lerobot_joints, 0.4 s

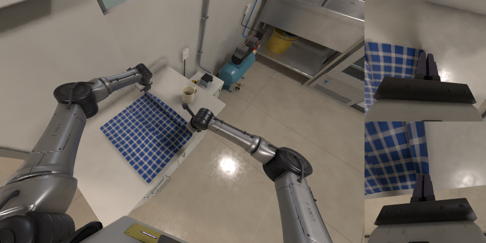R joints 62 15 -86 91 60 -68 12, 497 63 67, 13 32 -94, 91 -42 -1, 2. L joints 76 38 -100 55 69 -69 -89, 665 431 66, 13 32 -94, 91 -42 -1, 3. Torso joints 449. Base. Head 18 64. Camera 219 19 697, 42 14 -90, 31 -95 0
{"right_j1.pos": 62.3, "right_j2.pos": 14.9, "right_j3.pos": -85.7, "right_j4.pos": 91.4, "right_j5.pos": 60.0, "right_j6.pos": -67.9, "right_j7.pos": 11.8, "right_grip.pos": 2, "left_j1.pos": 75.9, "left_j2.pos": 38.0, "left_j3.pos": -99.6, "left_j4.pos": 55.5, "left_j5.pos": 69.4, "left_j6.pos": -68.5, "left_j7.pos": -89.1, "left_grip.pos": 3, "t1.pos": 448.5, "forward.pos": 0.0, "left.pos": 0.0, "turn_left.pos": 0.0, "pan.pos": 18.1, "tilt.pos": 64.1}

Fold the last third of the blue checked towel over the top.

{"right_j1.pos": 65.6, "right_j2.pos": 12.0, "right_j3.pos": -87.7, "right_j4.pos": 106.4, "right_j5.pos": 53.3, "right_j6.pos": -78.1, "right_j7.pos": 27.2, "right_grip.pos": 0, "left_j1.pos": 80.1, "left_j2.pos": 56.6, "left_j3.pos": -98.5, "left_j4.pos": 83.3, "left_j5.pos": 65.0, "left_j6.pos": -70.9, "left_j7.pos": -79.1, "left_grip.pos": 6, "t1.pos": 449.0, "forward.pos": 0.1, "left.pos": 0.0, "turn_left.pos": 0.0, "pan.pos": 18.0, "tilt.pos": 64.1}
